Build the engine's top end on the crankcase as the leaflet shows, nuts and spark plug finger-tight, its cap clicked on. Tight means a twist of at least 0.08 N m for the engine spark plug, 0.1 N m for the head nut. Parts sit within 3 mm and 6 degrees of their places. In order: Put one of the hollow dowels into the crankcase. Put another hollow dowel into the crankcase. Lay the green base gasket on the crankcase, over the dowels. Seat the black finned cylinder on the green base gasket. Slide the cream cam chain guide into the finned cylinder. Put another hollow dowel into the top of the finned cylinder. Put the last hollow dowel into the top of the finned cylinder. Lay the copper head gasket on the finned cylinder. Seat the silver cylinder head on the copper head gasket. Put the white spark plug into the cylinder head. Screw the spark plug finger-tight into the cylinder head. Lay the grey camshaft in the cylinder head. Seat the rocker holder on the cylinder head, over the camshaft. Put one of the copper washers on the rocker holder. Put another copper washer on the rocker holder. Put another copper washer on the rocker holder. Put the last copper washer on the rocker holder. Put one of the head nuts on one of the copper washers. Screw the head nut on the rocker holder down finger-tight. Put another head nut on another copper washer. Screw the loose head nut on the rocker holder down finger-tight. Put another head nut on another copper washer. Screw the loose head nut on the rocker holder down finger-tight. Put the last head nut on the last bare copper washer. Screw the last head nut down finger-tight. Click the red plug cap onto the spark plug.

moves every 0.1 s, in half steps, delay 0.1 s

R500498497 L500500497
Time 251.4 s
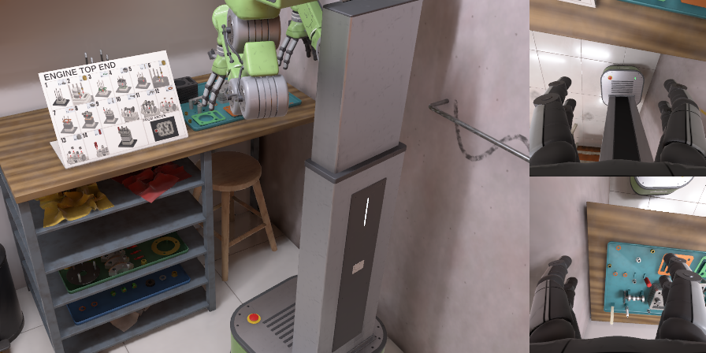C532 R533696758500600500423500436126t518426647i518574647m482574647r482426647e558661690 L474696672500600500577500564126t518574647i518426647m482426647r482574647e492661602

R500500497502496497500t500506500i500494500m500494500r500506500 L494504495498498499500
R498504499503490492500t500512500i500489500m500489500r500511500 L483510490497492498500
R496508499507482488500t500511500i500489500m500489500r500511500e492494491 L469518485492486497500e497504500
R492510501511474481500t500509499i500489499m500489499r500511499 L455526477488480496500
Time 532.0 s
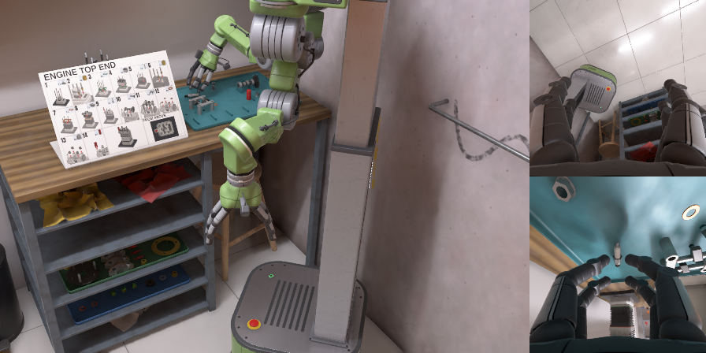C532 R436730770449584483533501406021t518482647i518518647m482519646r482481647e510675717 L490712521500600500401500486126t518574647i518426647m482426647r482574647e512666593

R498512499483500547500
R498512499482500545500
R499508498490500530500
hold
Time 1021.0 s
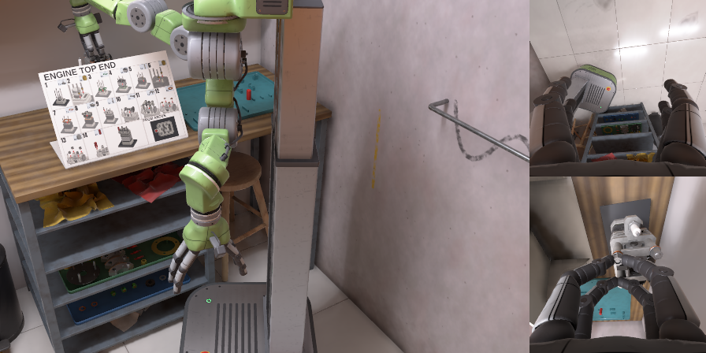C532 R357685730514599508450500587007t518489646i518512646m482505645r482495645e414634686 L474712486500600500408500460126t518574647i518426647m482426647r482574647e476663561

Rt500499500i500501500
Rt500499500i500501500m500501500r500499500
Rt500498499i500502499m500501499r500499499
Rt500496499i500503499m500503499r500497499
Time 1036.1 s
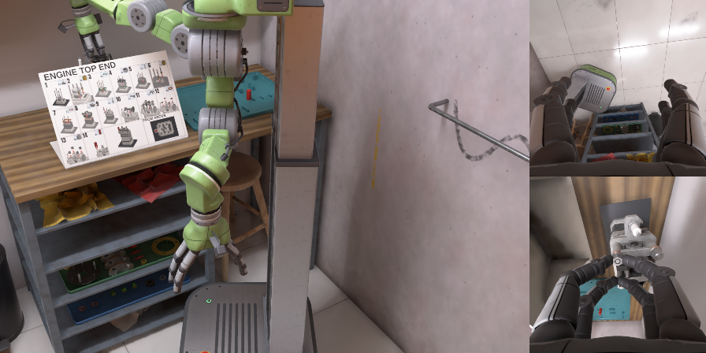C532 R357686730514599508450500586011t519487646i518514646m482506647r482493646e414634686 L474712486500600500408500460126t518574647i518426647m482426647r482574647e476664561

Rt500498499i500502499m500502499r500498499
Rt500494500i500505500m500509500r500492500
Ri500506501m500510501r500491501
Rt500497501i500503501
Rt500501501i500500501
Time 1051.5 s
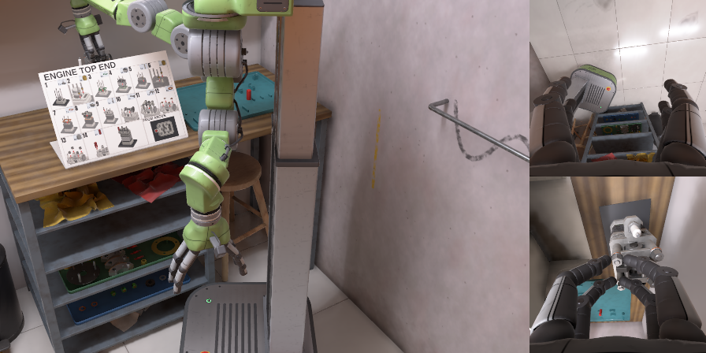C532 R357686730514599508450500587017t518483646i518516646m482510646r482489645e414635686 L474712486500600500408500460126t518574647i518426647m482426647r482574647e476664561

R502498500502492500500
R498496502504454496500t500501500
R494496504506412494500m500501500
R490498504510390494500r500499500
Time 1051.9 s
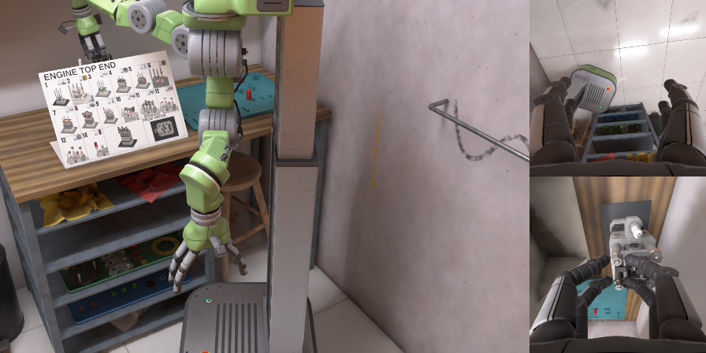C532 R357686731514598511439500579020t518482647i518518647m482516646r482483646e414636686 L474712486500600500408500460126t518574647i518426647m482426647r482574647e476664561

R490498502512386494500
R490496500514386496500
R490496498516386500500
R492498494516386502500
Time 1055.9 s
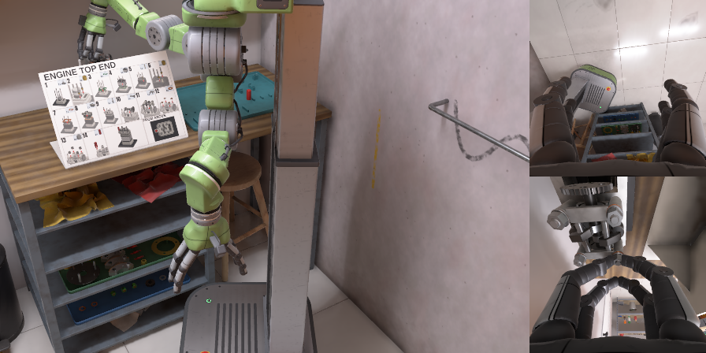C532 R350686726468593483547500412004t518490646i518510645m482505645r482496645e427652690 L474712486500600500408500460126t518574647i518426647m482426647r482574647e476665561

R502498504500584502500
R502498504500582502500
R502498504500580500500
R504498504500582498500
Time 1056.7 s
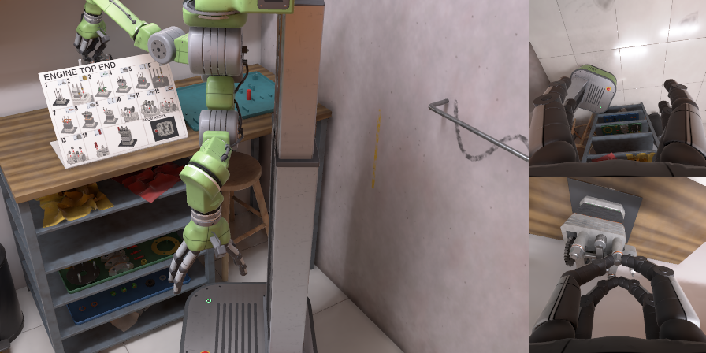C532 R351686731475593526428500431006t518489646i518511645m482505645r482496645e428655678 L475712485500600500408500460126t518574647i518426647m482426647r482574647e476665561

R510500504490592496500
R510500502490588498500
R510500502488586500500
R512500500488586500500
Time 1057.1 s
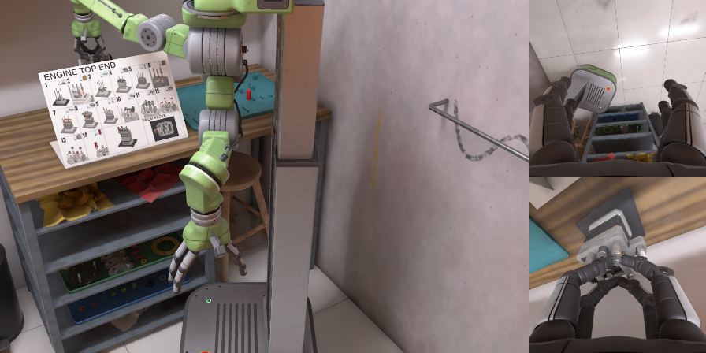C532 R353686732498596529400500493006t518489646i518511645m482505645r482496645e421645679 L474712486500600500408500460126t518574647i518426647m482426647r482574647e476665561

R512500498488588502500e474464523
R512500496490590504500e478480522
R512500494492598508500e484486522
R512500492494598508500e490486520
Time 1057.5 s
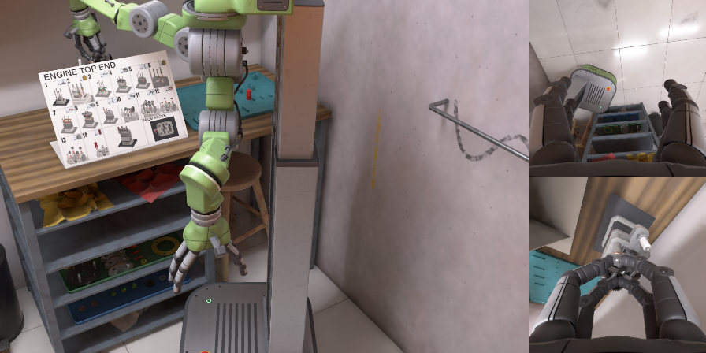C532 R356686731511598518416500554006t518489646i518511645m482505645r482496645e415637684 L475712486500600500408500460126t518574647i518426647m482426647r482574647e476665561

R508500494496566504500e494492512
R504500496498526502500e498496506
R502498498
hold
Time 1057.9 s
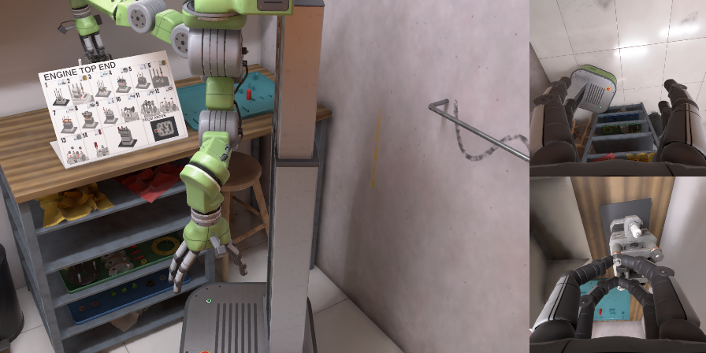C532 R357686730514599508450500587006t518489646i518511645m482505645r482496645e414635686 L475712486500600500408500460126t518574647i518426647m482426647r482574647e476665561

Rt501522488i499472484m500471481r500530480
Rt500508497i500490496m500489495r500511495
Rt500499500i500500501m500501500r500499500
Rt500499500i500501500r500499500
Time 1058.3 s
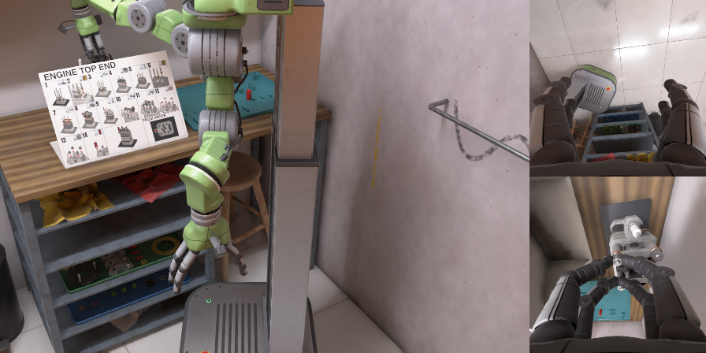C532 R357686730514599508450500587009t518488646i518512645m482506646r482495646e414635686 L475712486500600500408500460126t518574647i518426647m482426647r482574647e476665561

Rt500498500i500501500m500501500r500499500
Rt500498499i500502499m500501499r500499499
Rt500496500i500504500m500506500r500495500
Rt500495500i500506500m500508500r500491500
Rt501497501i500504501m500508501r500491501
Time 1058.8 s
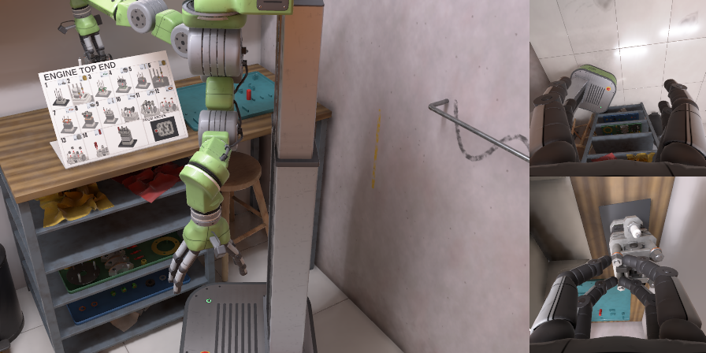C532 R357686730514599508450500587016t518484646i518515645m482510645r482491646e414635686 L474712486500600500408500460126t518574647i518426647m482426647r482574647e476665561

Rt501500501i500501501
R502498500500492500500m500503501
R498498502502456498500t500501500r500498500
R494498506506416494500
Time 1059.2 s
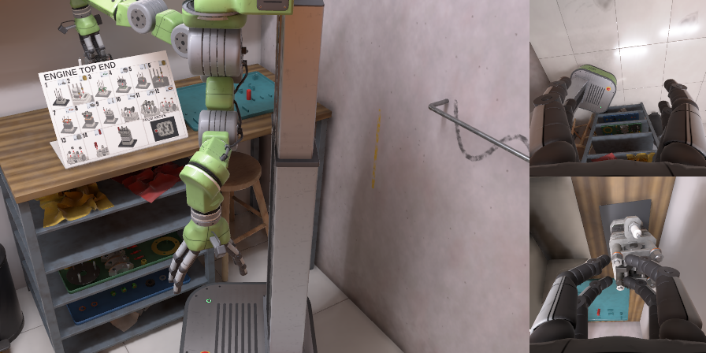C532 R357686730514599509445500584019t519482647i518518646m482516646r482484646e414635686 L474712486500600500408500460126t518574647i518426647m482426647r482574647e476665561

R490498504510394492500
R490498502512390494500
R490496498514390496500
R492496498516390500500
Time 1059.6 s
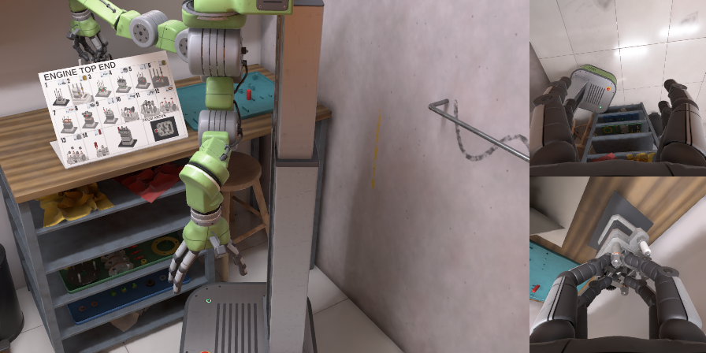C532 R354686732505597524403500523019t518483647i518517646m482517647r482483646e416645683 L474712486500600500408500460126t518574647i518426647m482426647r482574647e476665561

R492498496514390502500
R494498494512390504500
R494498492510388506500
R496498492508388506500
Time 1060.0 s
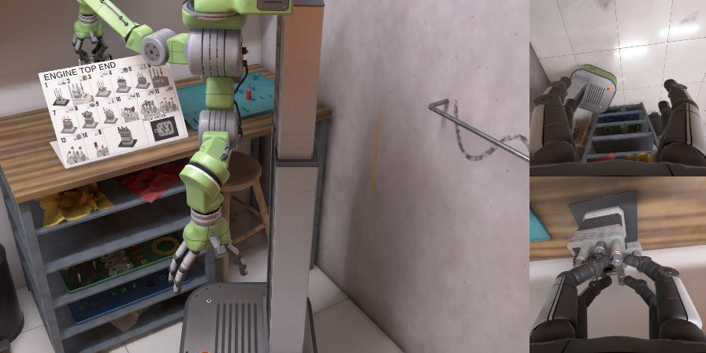C532 R351686731481594528416499446019t518483647i518517646m482517647r482483646e423658679 L475712485500600500408500460126t518574647i518426647m482426647r482574647e476665561

R498498492506390506500
R498498490504390504500
R498500490500390502500
R500502492498390500500
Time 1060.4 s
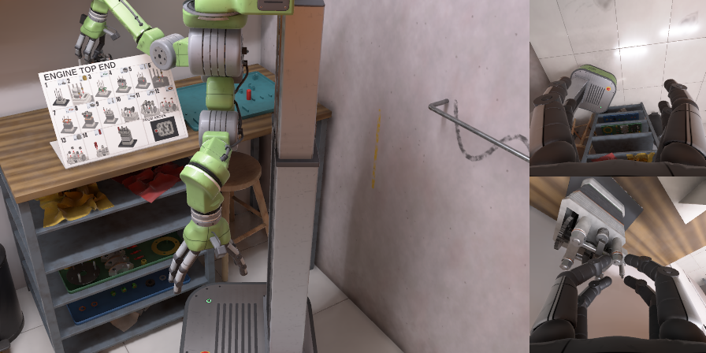C532 R350685728462592508482501402018t518483646i518517646m482517647r482483646e429663683 L475712485500600500408500460126t518574647i518426647m482426647r482574647e476665561

R502500492500390498500
R504500490502396496500
R504500494502434496500t500498501
R502500496500476498500
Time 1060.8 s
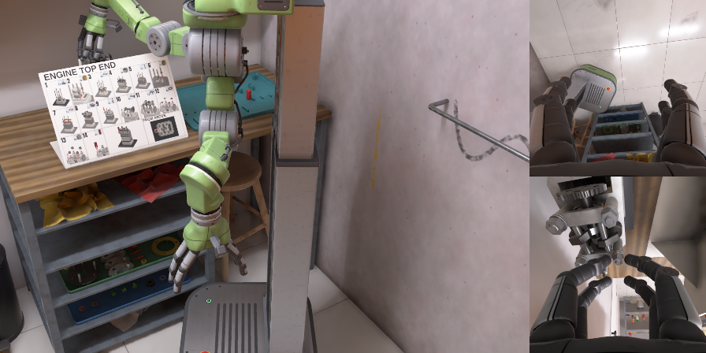C532 R350686726469593480554500416018t518484646i518517646m482517647r482483646e425655691 L474712486500600500408500460126t518574647i518426647m482426647r482574647e476665561

Rt500497501e496516504
hold
hold
hold
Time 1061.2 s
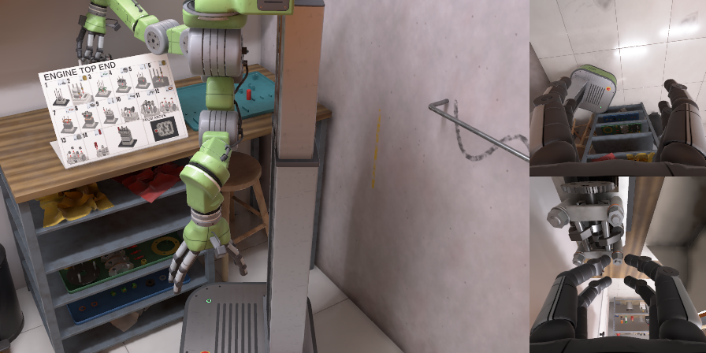C532 R350685726471593479558500419019t518483646i518517646m482517647r482483646e424655693 L475712485500600500408500460126t518574647i518426647m482426647r482574647e476665561

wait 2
R504500496502462498500e486488510
R508502492506424496500t501497501 Le500496502
R508502492508408494500
R508502492510408494500
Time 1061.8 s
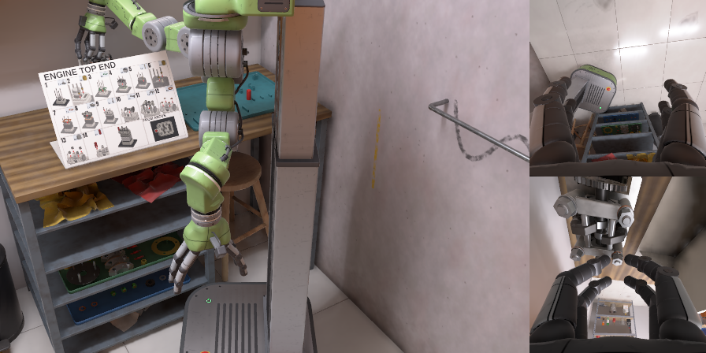C532 R351686725478594474578500437019t518482646i518517646m482517647r482483646e421651695 L475712485500600500408500460126t518574647i518426647m482426647r482574647e476665561

R510502492512408496500t500498501
R512498494512412498500t499501500
R510496496508444500500
hold
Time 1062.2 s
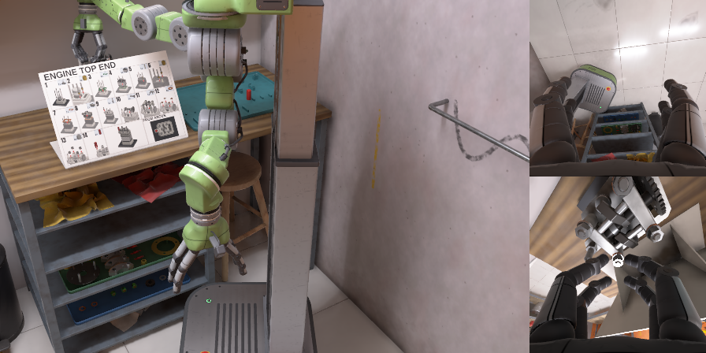C532 R353687724500597474600500499021t519480647i518517646m482517647r482483646e414643695 L474712486500600500408500460126t518574647i518426647m482426647r482574647e476664561

hold
R502498500500500500500
Re504476496
hold
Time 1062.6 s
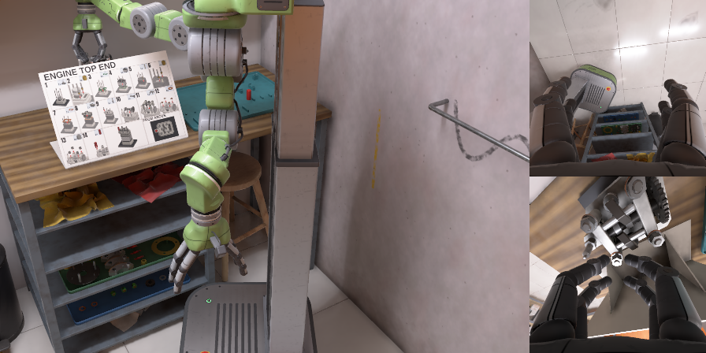C532 R354686724502597475600500508020t518482647i518517646m482517647r482483646e414642695 L475712486500600500408500460126t518574647i518426647m482426647r482574647e476664561

Rt500504500i500498500m500497500r500502500
Rt500506500i500495500m500495500r500505500
R504496498t500506500m500495500
Rt500506500i500495500m500495500r500505500
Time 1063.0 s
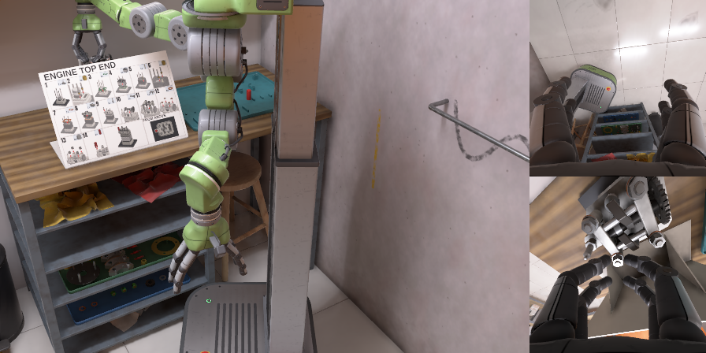C532 R354686724502597475600500508015t518485647i518516646m482515647r482484646e414642695 L474712486500600500408500460126t518574647i518426647m482426647r482574647e476664561

Rt500501499i500501500m500495500r500505500
Ri500501500m500494500r500505500
Rm500494500r500505500
Rm500495500r500505500
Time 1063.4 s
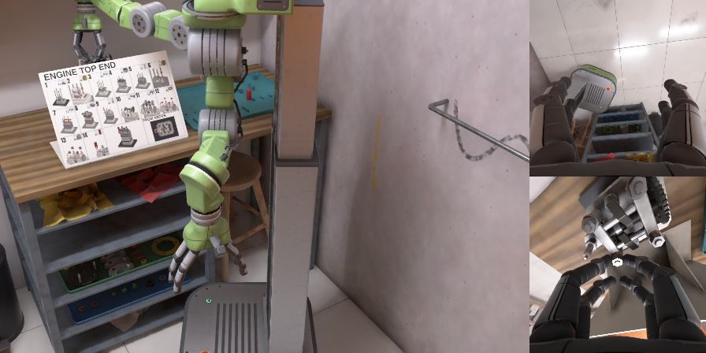C532 R354686724502597475600500508013t518486647i518515647m482509647r482490647e414642695 L474712486500600500408500460126t518574647i518426647m482426647r482574647e476664561

R502498498500504500500i500499500m500499500r500503500e502496500
R500498500498528500500t500507497i500490496m500491495r500508496
R498496500494554502500
R496498500492568502500t500507498i500491497r500508496
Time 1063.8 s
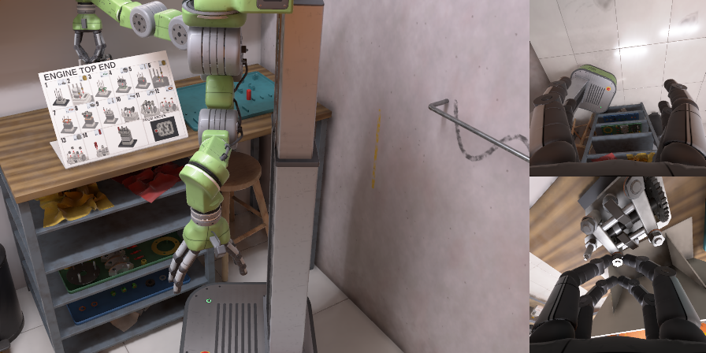C532 R353686724500597475600500500011t518487646i518514647m482506647r482493647e414642695 L474712486500600500408500460126t518574647i518426647m482426647r482574647e476664561

R496496502490570502500t500507498i500491497m500491496r500509496
R496496504490570504500t500508497i500490496m500489495r500510495
R498500502492570504500t501508497i500489496m500489495r500511495
R498500502494568504500t501508496i500488495m500488494r500512494
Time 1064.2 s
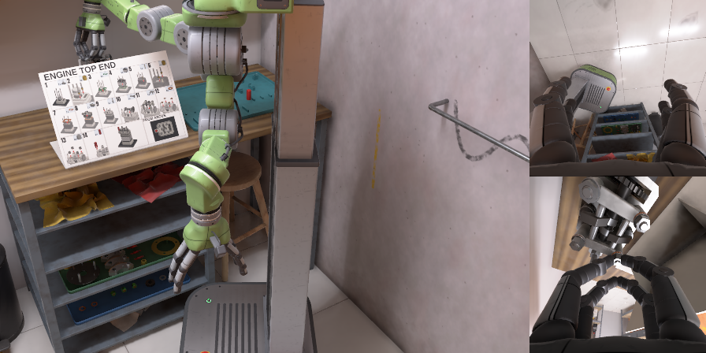C532 R352686725485595472588500452005t518489646i518511645m482504645r482495646e420645695 L475712486500600500408500460126t518574647i518426647m482426647r482574647e476664561

R498500504496568506500t500509496i500487495m500486494r500513494
R498500504496570506500t500511495i500486494m500485492r500515493
R500500504496570504500i500484493m500483492r500516492
R500500504498568504500t500512495i500483493m500482491r500518491
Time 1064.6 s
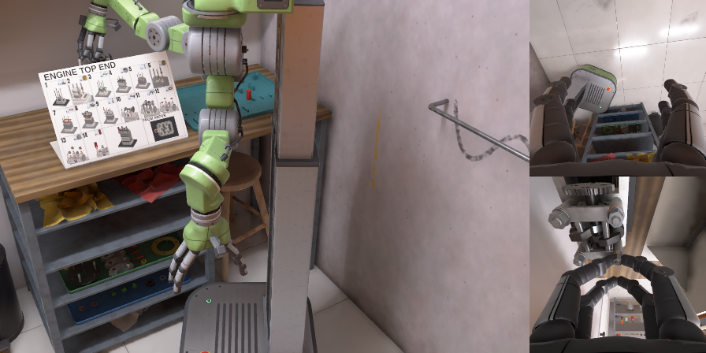C532 R350685726469593481552500415006t518489646i518511646m482504646r482494646e426652691 L475712486500600500408500460126t518574647i518426647m482426647r482574647e476664561

R500500504500568504500t500514494i500481492m500481490r500519490
R500500504500568502500i500479490m500480488r500520489
R502500504500570502500t500515493i500478489m500479488r500521488
R502502504500570500500t500516492i500477488m500478487r500522487
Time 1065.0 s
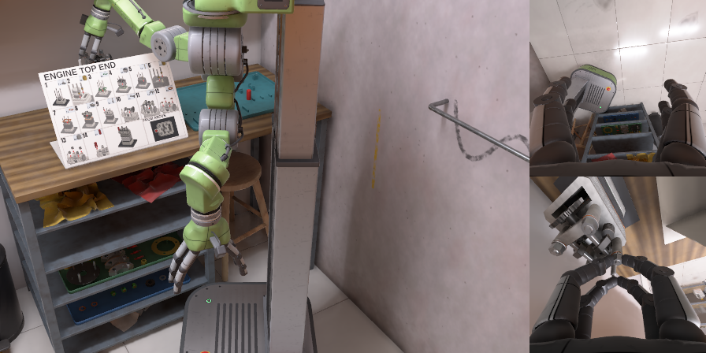C532 R350685728461592498505500400008t518489646i518512646m482504646r482494646e430658685 L475712485500600500408500460126t518574647i518426647m482426647r482574647e476664561

R502502504500568498500t500517492i500476488m500477487r500524487
R502500504500568498500t500518491i500475487m500476485r500525486
R504500506498568498500t500519490i500474486m500475484r500526485
R504500506498570496500t501520490i500473485m500474483r500527484
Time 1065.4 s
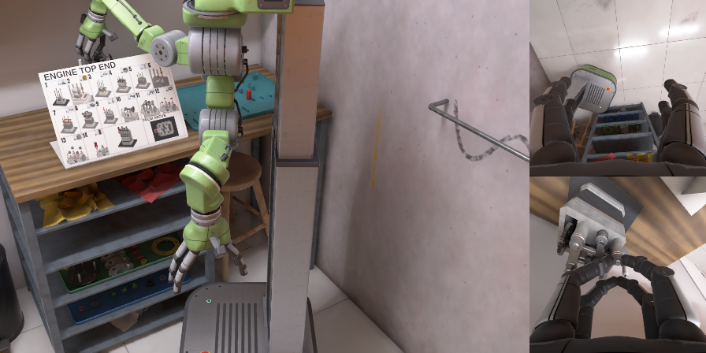C532 R350685730466592517455500411007t518489646i518512646m482504646r482494646e430659680 L475712485500600500408500460126t518574647i518426647m482426647r482574647e476664561

R504500506496570496500i500471484m500473482r500528483
R504500506496570496500t501521489i500470483m500472482r500529482
R506502504494568496500t500522488i500469482m500471481r500530481
R508502504494570496500m500470480r500531480
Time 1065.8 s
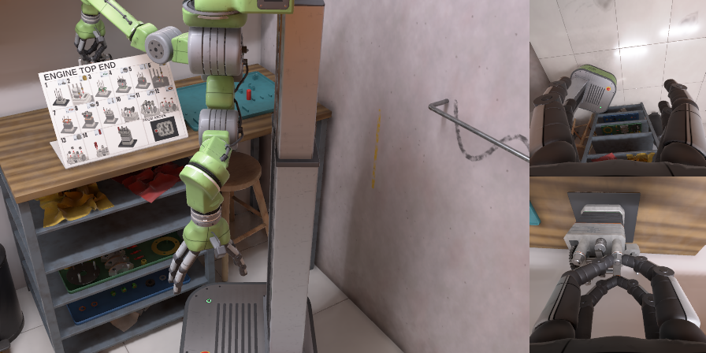C532 R351686731481594528417500444007t519489646i518512646m482504645r482494646e426655678 L475712485500600500408500460126t518574647i518426647m482426647r482574647e476664561

R508500504494566498500t500523487i500467481m500469479r500532479
R506500502496542500500t500524487i500466480m500468478r500533478
Rt501525486i500466479m500467477r500534477e500462498
Rt501526485i500465478m500466476r500534476e504468498
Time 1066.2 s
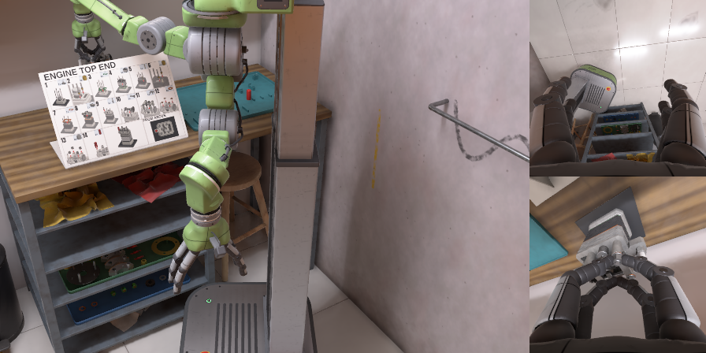C532 R353686732495595530401500484007t518489646i518511646m482504645r482494646e421648679 L474712485500600500408500460126t518574647i518426647m482426647r482574647e476664561

Ri500464477m500465475r500535475
R502500500500502500500t500527484i500463476m500464474r500536474
R504500502498514500500i500462475m500463473r500537473
R504500502496526500500t500528483i500462474m500463472r500537472
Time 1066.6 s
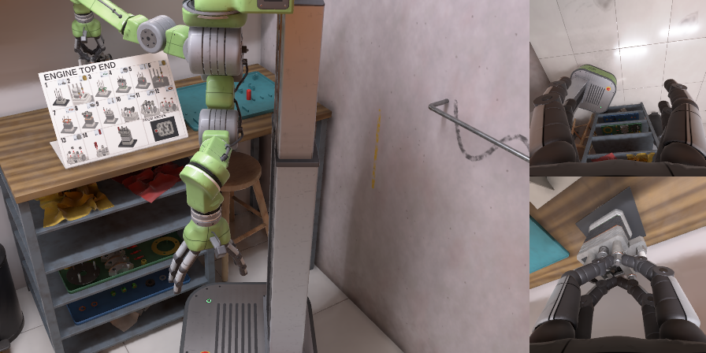C532 R353686732495595529401500485007t518489646i518511645m482503645r482494646e422647679 L475712485500600500408500460126t518574647i518426647m482426647r482574647e476664561

R506500502496532500500
R506500502496532500500
R504500502498520500500
hold
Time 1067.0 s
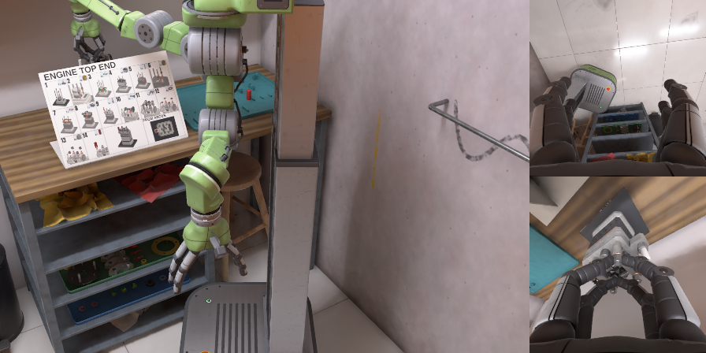C532 R354686732501596527400500506006t518489646i518511645m482503645r482494645e419644680 L474712485500600500408500460126t518574647i518426647m482426647r482574647e476664561

hold
R504500500498516500500
R506500500496532500500
R506500502496538502500
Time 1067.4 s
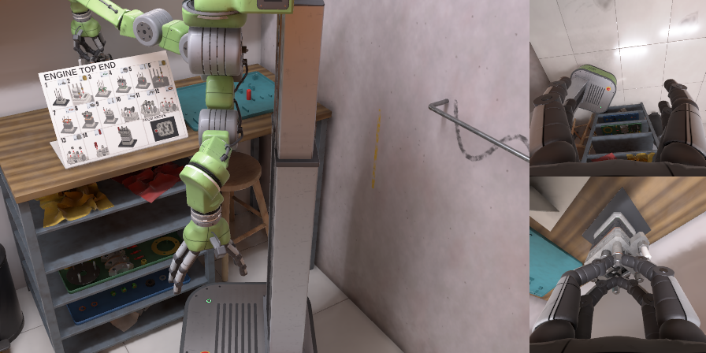C532 R354686732503596526401500513006t517489646i518511645m482503645r482494645e419642681 L475712485500600500408500460126t518574647i518426647m482426647r482574647e476664561

R506500502496536502500
R506500500498524500500
hold
hold
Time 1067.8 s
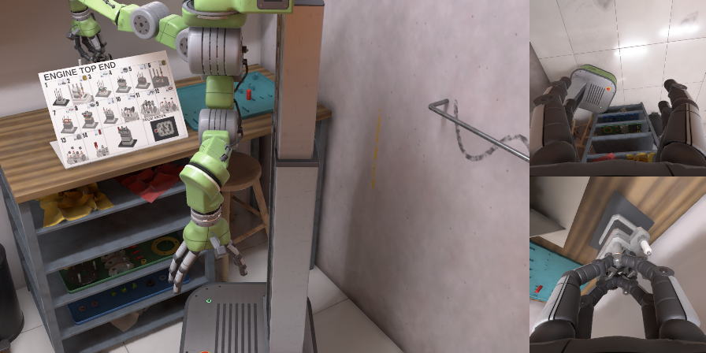C532 R355686732509597522407500536006t517489646i518511645m482503645r482494645e417638682 L475712485500600500408500460126t518574647i518426647m482426647r482574647e476664561

hold
R504500500498514502500
R506500500496530502500e492492508
R508500500496536502500
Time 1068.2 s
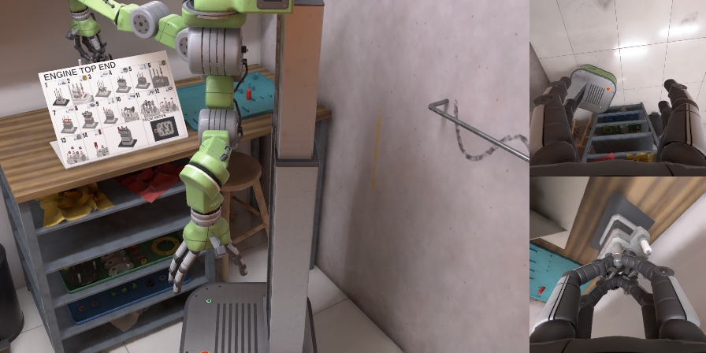C532 R355686731509597521408500539006t517489646i518511645m482503645r482494645e417637682 L475712485500600500408500460126t518574647i518426647m482426647r482574647e476664561

R506500500496534502500e494492508
R506500500498522502500
hold
hold
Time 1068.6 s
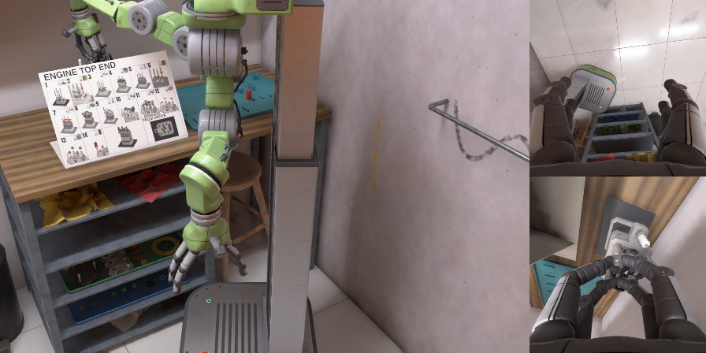C532 R356686731512598516419500558007t517489646i518511645m482503645r482494645e415636684 L474712485500600500408500460126t518574647i518426647m482426647r482574647e476664561

Rt502522488i499470483m500471480r500530481
Rt501508497i500489496m500489495r500511495
Rt500499500i500500501m500501500r500499500
Rt500499500i500501500
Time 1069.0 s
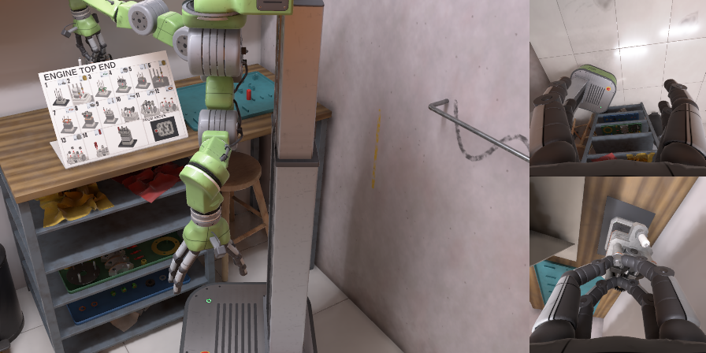C532 R356686731512598516419500559007t517488646i518512645m482504645r482494646e416636684 L474712485500600500408500460126t518574647i518426647m482426647r482574647e476664561

Rt500498500i500501500m500501500r500499500
Rt500497500i500502500m500503500r500497500
Rt501496500i500505500m500509500r500492500
Rm500510500r500492500
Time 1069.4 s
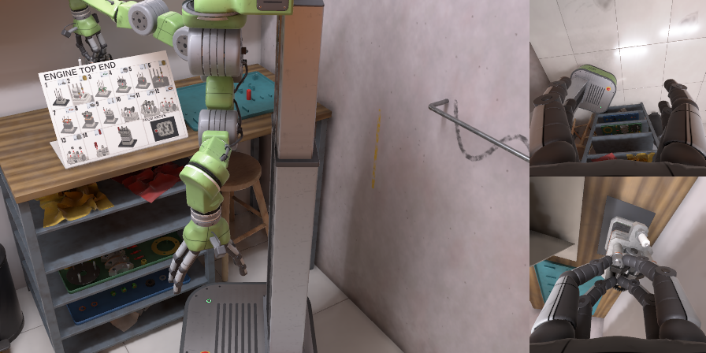C532 R356686731512598516419500559013t517486646i518514646m482506646r482491646e416636684 L474712485500600500408500460126t518574647i518426647m482426647r482574647e476664561

R502498500m500509500
Ri500502501m500505501
R502496498t501500500i500500501
R502490498m500502501
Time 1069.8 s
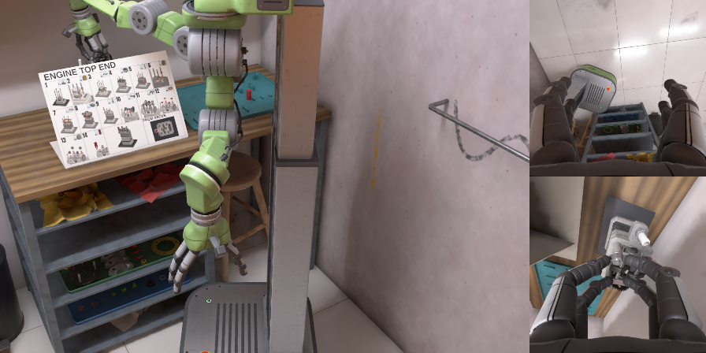C532 R356686732512598516419500559019t518483646i518518646m482516646r482484646e416636684 L475712486500600500408500460126t518574647i518426647m482426647r482574647e476664561

R504484498m500501500r500499500
R516482498
R534488495
R550492493
